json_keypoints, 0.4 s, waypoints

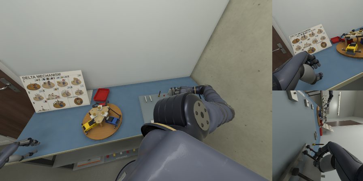R 115 -727 64, 65 -32 -68, 58 79 18, 1, tips 15 38 124, 24 54 126, 6 54 125, -9 40 59, -20 38 54. L 612 143 101, -1 -47 -88, -68 65 -34, 20, tips 15 -30 124, 21 -64 126, 4 -64 125, -12 -65 122, -27 -67 110. Base. Head -55 46. Camera 96 -67 666, 40 -57 -72, -82 -57 0
{"right": {"points": [36.7, -688.2, 146.2, 108.9, -735.7, 62.2, 121.4, -718.6, 66.1], "thumb": [15.3, 37.8, 124.1], "index": [24.1, 54.2, 125.7], "middle": [6.3, 54.4, 125.4], "ring": [-9.2, 39.9, 58.9], "little": [-20.2, 38.0, 54.1]}, "left": {"points": [613.1, 199.5, 207.0, 598.9, 156.3, 94.1, 625.9, 130.3, 107.7], "thumb": [15.1, -29.6, 124.4], "index": [21.0, -64.4, 125.6], "middle": [4.1, -64.4, 125.0], "ring": [-12.5, -64.7, 121.7], "little": [-27.5, -66.8, 109.6]}, "base": [0.0, 0.0, 0.000], "head": [-0.968, 0.798]}

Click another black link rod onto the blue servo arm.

{"right": {"points": [44.5, -681.5, 170.6, 114.8, -725.3, 83.2, 126.2, -709.2, 86.6], "thumb": [16.2, 47.3, 121.1], "index": [22.9, 49.8, 123.9], "middle": [5.8, 50.1, 123.4], "ring": [-9.4, 40.1, 59.5], "little": [-19.6, 37.8, 54.2]}, "left": {"points": [613.0, 199.5, 206.7, 599.0, 156.2, 93.9, 625.7, 130.5, 107.4], "thumb": [15.1, -29.7, 124.4], "index": [20.9, -64.1, 125.6], "middle": [4.1, -64.0, 125.2], "ring": [-12.5, -65.3, 121.7], "little": [-27.4, -67.5, 109.5]}}
